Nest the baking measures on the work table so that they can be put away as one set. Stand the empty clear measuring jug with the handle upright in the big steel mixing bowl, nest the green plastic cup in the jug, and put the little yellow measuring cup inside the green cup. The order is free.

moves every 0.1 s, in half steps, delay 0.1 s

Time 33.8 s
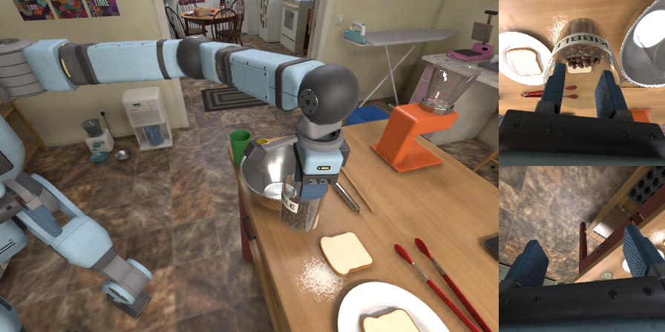C541 R432562277500600500549500587094e376546200 L526582320500600500499500600039e467547402

L505556459
L505566473
L502572484e500524486
L499572493
L499570499
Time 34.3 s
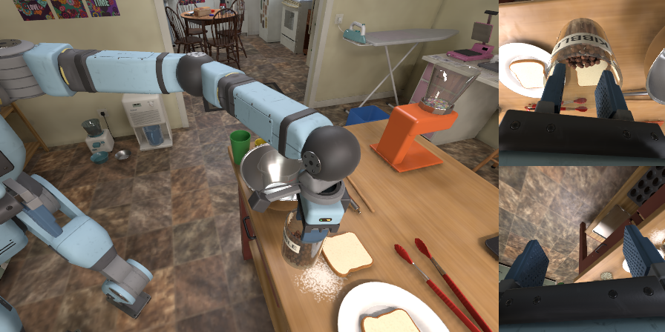C541 R432563277500600500549500587094e376547200 L527600311500600500499500600039e468554392

L499572501
L499576501
L500570500
L499562499
L497548500
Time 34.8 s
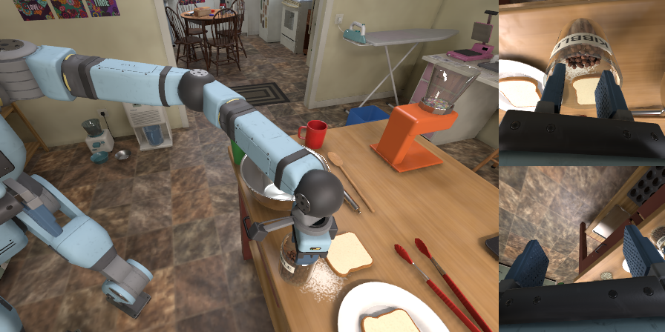C541 R432562277500600500549500587094e376547200 L527620311500600500498500600039e467564391

L499536501
L501522501e499502499
L500512500
L499506499
L499504501
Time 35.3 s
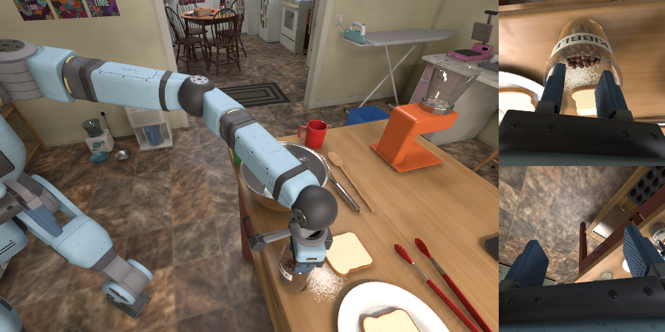C541 R432562277500600500549500587094e376547200 L527628311500600500499500600039e466568390

hold
hold
L500502500
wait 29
L500504500
L500506500
hold
L501508501
hold
hold
hold
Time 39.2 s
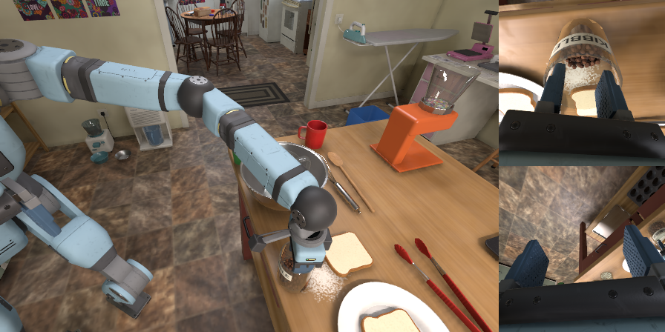C541 R432562277500600500549500587094e376547200 L527628311500600500499500600039e466568390

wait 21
L501504501500500500490
L501502501500500500490
L501502501500500500490
hold
hold
L500502500500500500490
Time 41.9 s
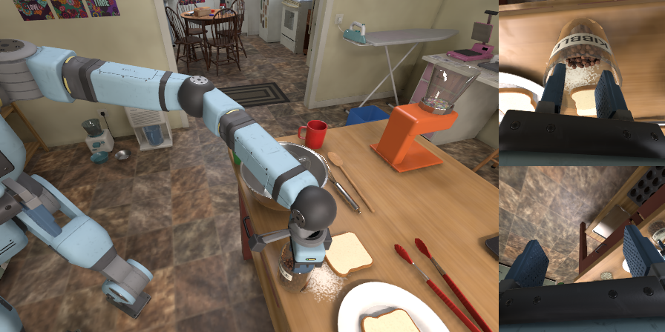C541 R432562277500600500549500587094e376547200 L527629312500600500499500600030e466568390

L499500499500500500486
hold
L500498500
hold
hold
L500492500
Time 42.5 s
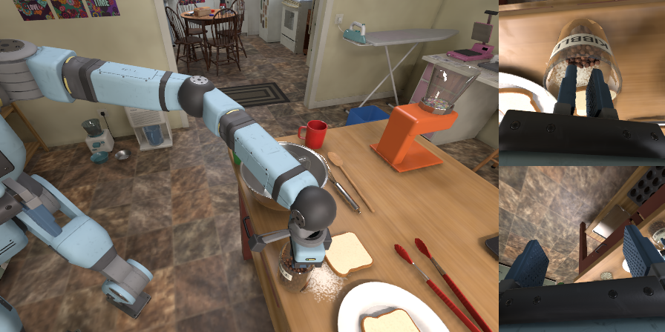C541 R432562277500600500549500587094e376547200 L527629312500600500499500600016e466568390

L500482500
L500464500
L500446500
L500424500
L500412506500500500484
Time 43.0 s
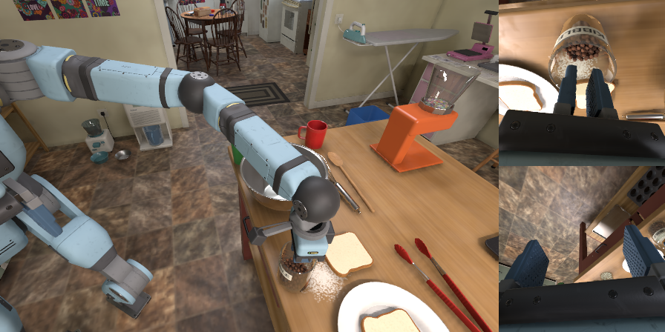C541 R432562277500600500549500587094e376547200 L527621312500600500499500600016e467565391

L497416528e504458533
L492430555e499462559
L488456578
L488478592
L488492597
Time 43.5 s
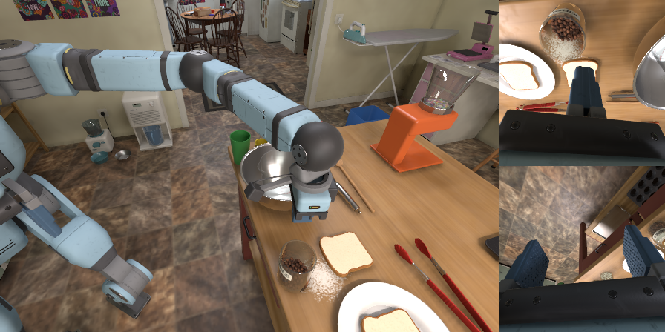C541 R432562277500600500549500587094e376547200 L525601322501600500499500600000e466556404

L487498599
L485500597e474492586
L487498596
L485498594
L485502594
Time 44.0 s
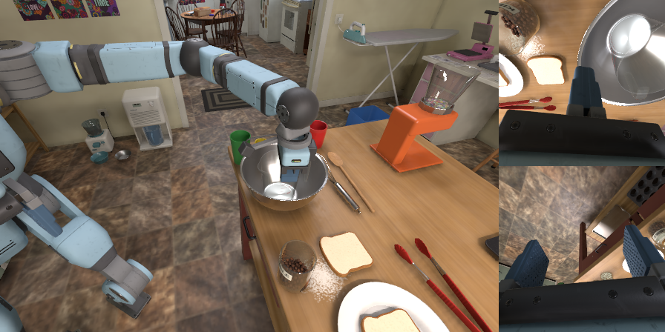C541 R432562277500600500549500587094e376547200 L522599349501600500499500600000e460555429

L487502596
L488500597
L488500595
L488502592
L487502593501500501500
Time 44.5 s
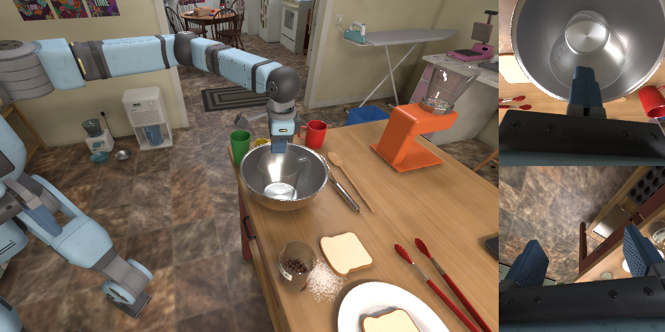C541 R432562277500600500549500587094e376547200 L518600376501600500499500600000e449554449

L487502596e452490557
L485500594e452486554
L485500594
L487500596
L487498596
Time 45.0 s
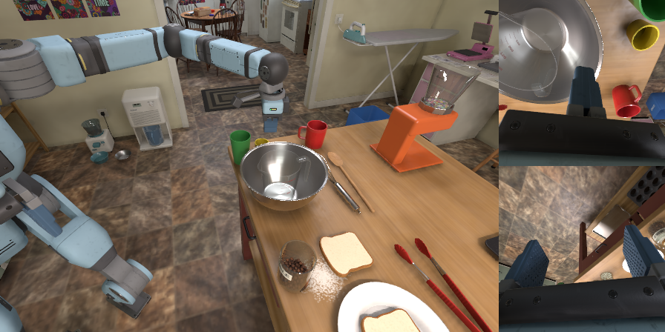C541 R432563277500600500549500587094e376547200 L514600402500600500499500600000e435552464

L487502596
L488508595
L491528586
L493552573
L495572544
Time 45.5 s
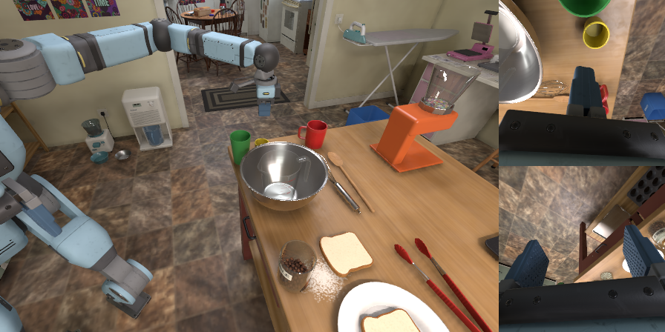C541 R432562277500600500549500587094e376547200 L511603428500600500499500600000e422550475

L498578516
L501566501
L500552500
L500534500
L501520501
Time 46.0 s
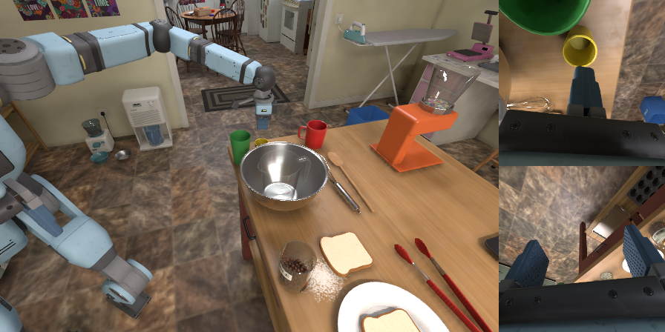C541 R432562277500600500549500587094e376547200 L510621434500600500499500600000e422552475

hold
L500502500
hold
hold
L500504500
L501510499
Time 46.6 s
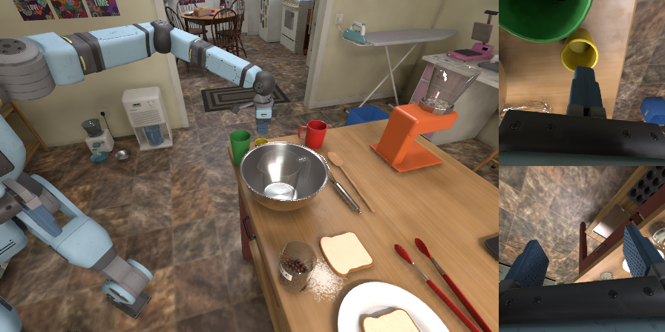C541 R432562277500600500549500587094e376547200 L510624434500600500499500600000e422552475

L503520497
L502528496
L502530496
L502526496
L500518497
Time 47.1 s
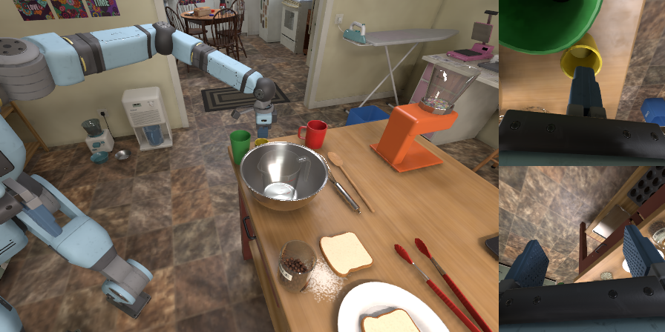C541 R432562277500600500549500587094e376547200 L511629434500600500499500600000e424553474

L500510497
hold
L500502500
hold
hold
L500504503
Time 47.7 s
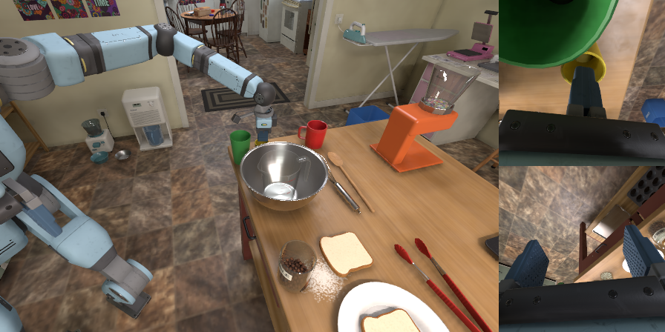C541 R432562277500600500549500587094e376547200 L511632433500600500499500600000e425554473

L500508503
L500514503
L500518500
L500518500
L499516499
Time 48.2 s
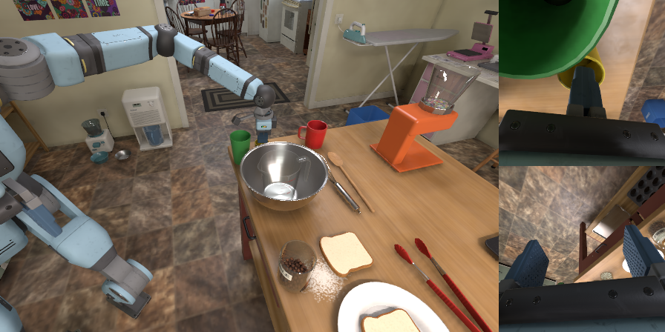C541 R432562277500600500549500587094e376547200 L511635434500600500499500600000e425554473

L499512499
L500510500
L501508501
hold
L500502500
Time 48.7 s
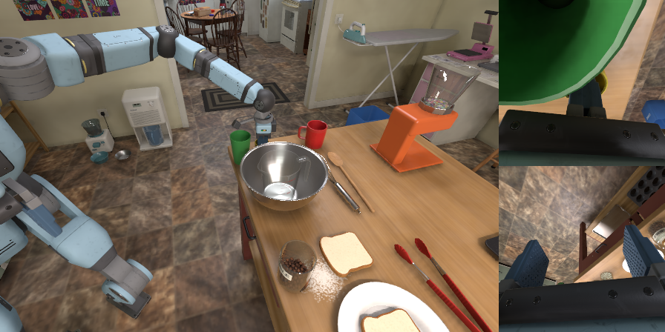C541 R432562277500600500549500587094e376547200 L511638434500600500499500600000e426555472

hold
hold
hold
L500500500500500500514
hold
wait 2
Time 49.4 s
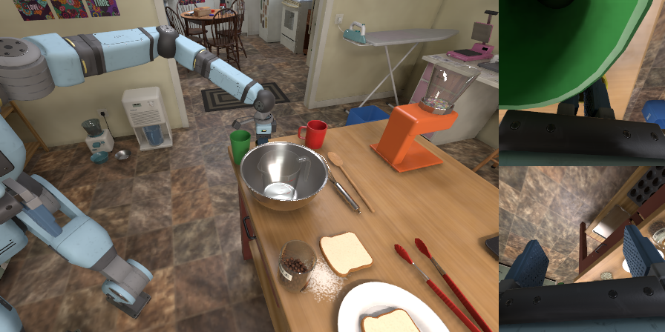C541 R432562277500600500549500587094e376547200 L511639434500600500499500600011e426555472

hold
hold
L501494501
L501488501
L500476500
L499468499
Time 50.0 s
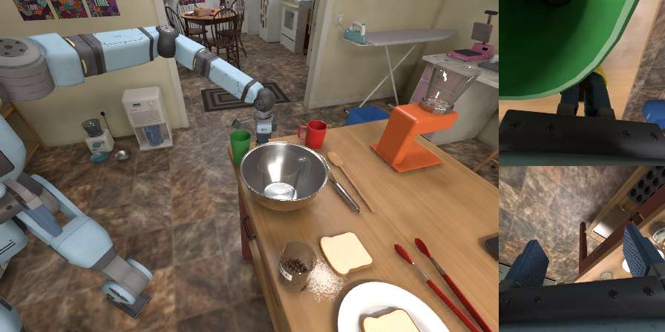C541 R432562277500600500549500587094e376547200 L511638434500600500499500600011e426555472

L500466497
L501470499
L500478500
L500488500
L500494500
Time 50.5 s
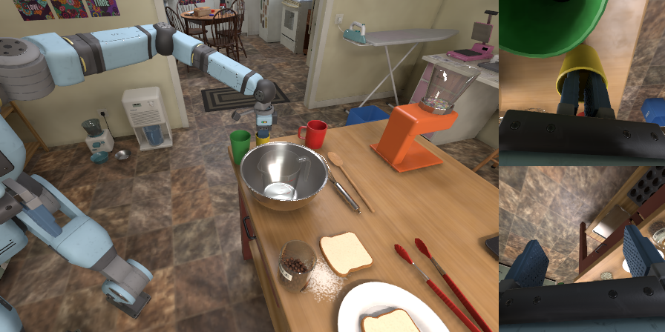C541 R432562277500600500549500587094e376547200 L511629433500600500499500600011e424553474

hold
hold
hold
L500496500
L500488500
L500478500
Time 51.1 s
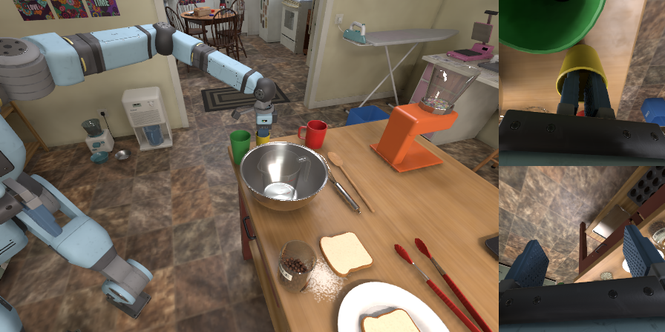C541 R432562277500600500549500587094e376547200 L511629433500600500499500600011e424553474

L500468500
L500456500
L501448501
L500444503
L499444501
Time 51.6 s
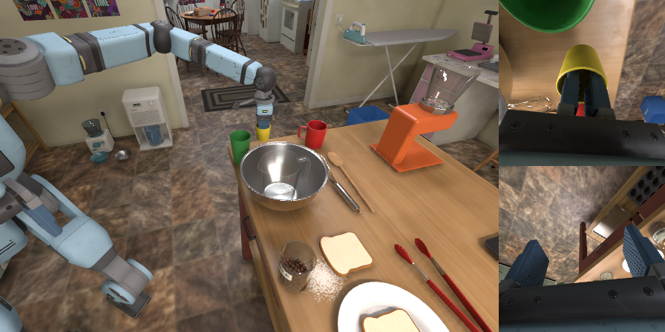C541 R432562277500600500549500587094e376547200 L511618434500600500499500600011e422552475

L494444497
L486450494
L473460487
L462470481
L454484478
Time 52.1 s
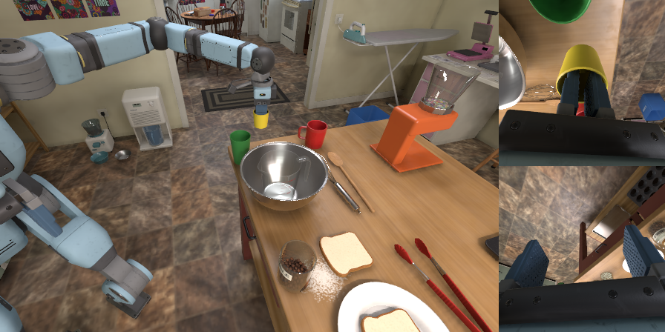C541 R432562277500600500549500587094e376547200 L507604432500600500499500600011e418550477

L452496476
L452500476e478498515
L452502476e478500515
L461512479e483500511
L471524484e490498507
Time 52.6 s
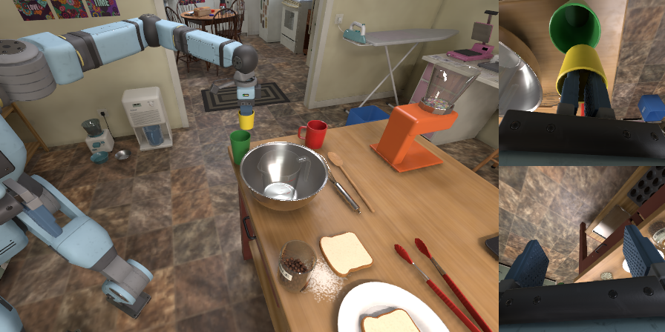C541 R432563277500600500549500587094e376547200 L494602426500600500499500600011e412548481

L483530491e496498504
L494528497e501500501
L501520499e504504499
L501512499
L500506500
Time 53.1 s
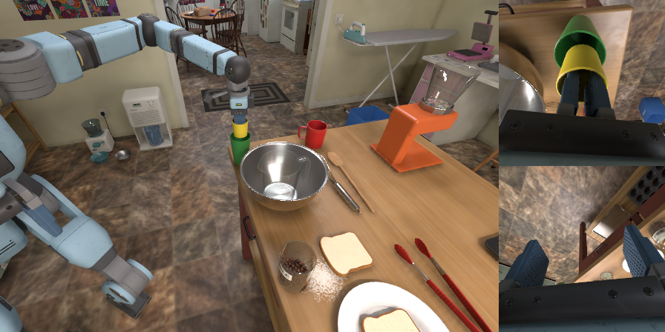C541 R432562277500600500549500587094e376547200 L490609424500600500499500600011e410548482

L500502500
hold
hold
L500504500
L499508499
L500516497
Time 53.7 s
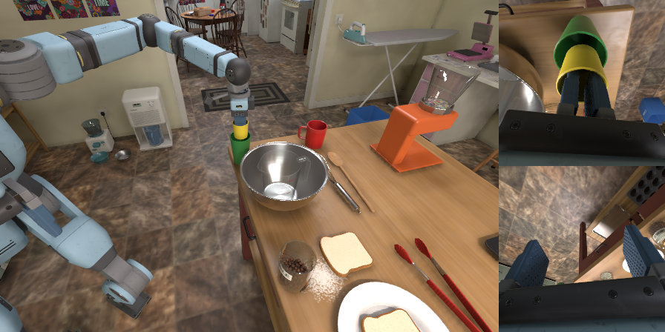C541 R432562277500600500549500587094e376547200 L490610423500600500499500600011e411548482

L501522499
L501530499
L501538499
L501542499
L501542499
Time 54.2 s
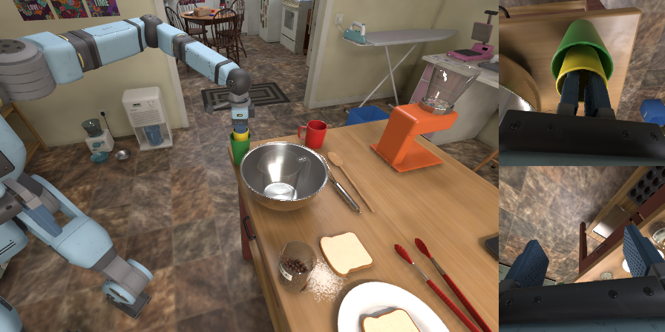C541 R432562277500600500549500587094e376547200 L491619423500600500499500600011e412549481

L501540501
L499538501
L499536499
L499534499
L500530500
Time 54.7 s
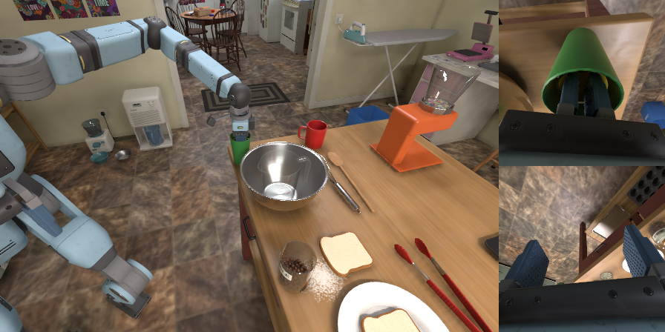C541 R432562277500600500549500587094e376547200 L491629423500600500499500600011e415550480

L500522500
L500514500
L500510500
hold
hold
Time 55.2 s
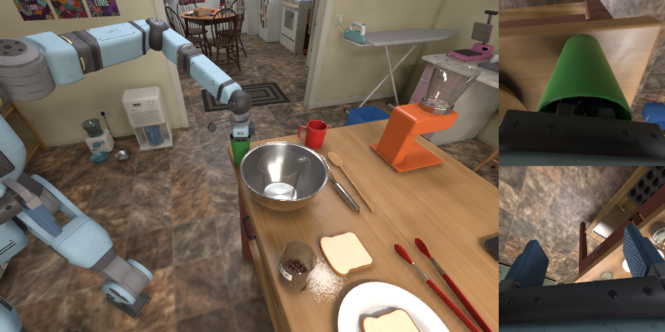C541 R432562277500600500549500587094e376547200 L491634423500600500499500600011e417551479

hold
L500502500
L500504500
L499506499
L499506499
hold
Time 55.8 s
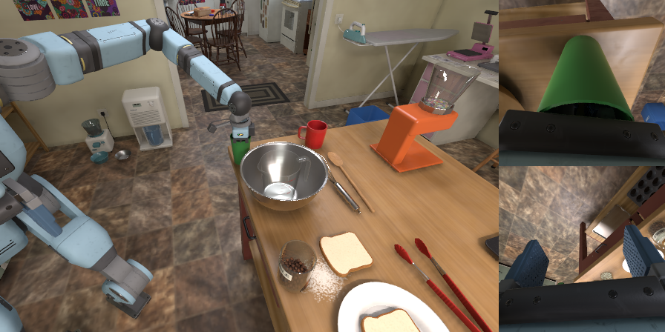C541 R432562277500600500549500587094e376547200 L491635423500600500499500600011e417551479

hold
hold
L500500500500500500494
L500500500500500500494
L500500500500500500494
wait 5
L500496500
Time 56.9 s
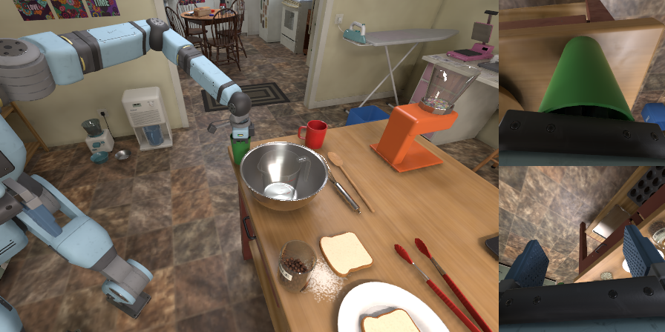C541 R432562277500600500549500587094e376547200 L491636423500600500499500600001e417551478

L501492501
L500484500
L500478500
L500470500
L500466500
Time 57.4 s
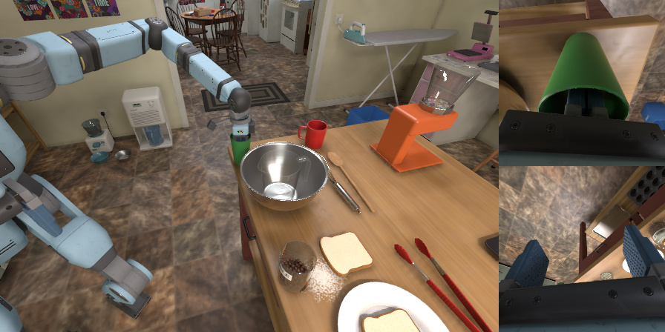C541 R432562277500600500549500587094e376547200 L491632423500600500499500600001e416551479

L500472500
L500480500
L500486500
L500490500
hold
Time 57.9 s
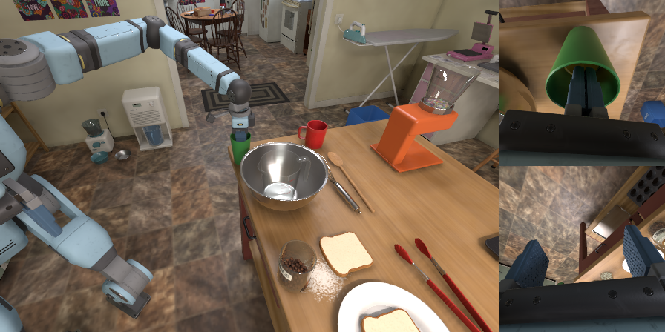C541 R432562277500600500549500587094e376547200 L491625423500600500499500600001e414550480

hold
hold
L500500500500500500540
hold
hold
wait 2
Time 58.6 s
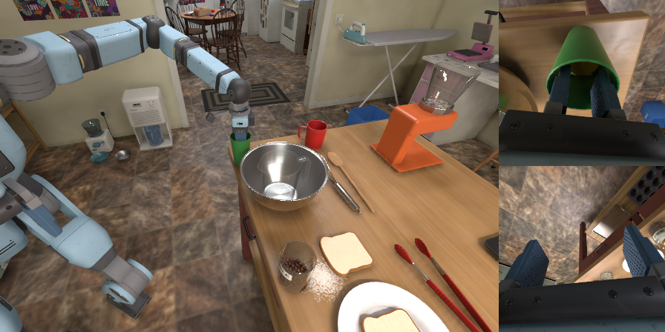C541 R432562277500600500549500587094e376547200 L491625423500600500499500600036e414549480

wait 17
L500496500
L500492500
L500482500
L500476500
L500474500
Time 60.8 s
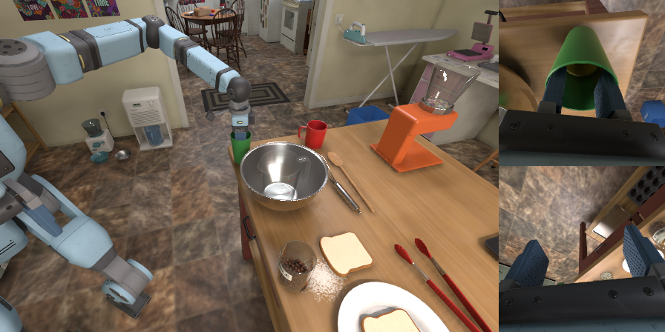C541 R432562277500600500549500587094e376547200 L491623423500600500499500600037e414549480

L500478500
L500484500
L500490500
hold
hold
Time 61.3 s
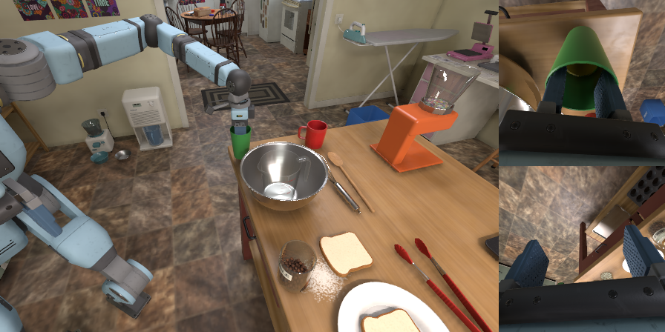C541 R432562277500600500549500587094e376547200 L491618423500600500499500600037e412549481

hold
L501492499
L501484499
L500470500
L499456501
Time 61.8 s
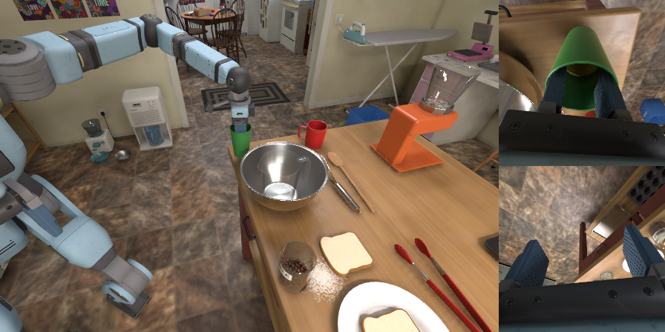C541 R432562277500600500549500587094e376547200 L491615423500600500499500600037e412549481

L499442501
L500430500
L500424500
L500420497
L503422492
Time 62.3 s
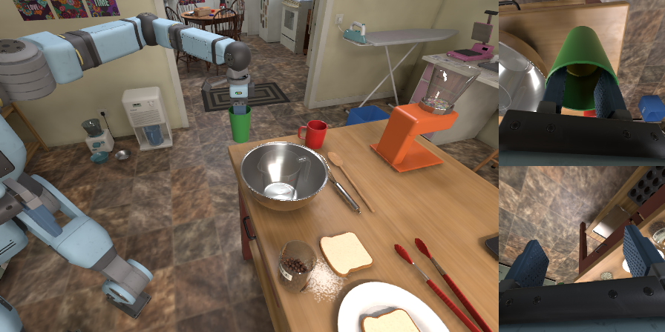C541 R432562277500600500549500587094e376547200 L491597423500600500499500600037e410548482

L509426483
L519436471
L526448458501500499500
L535466447
L539480440500500497500e559504460
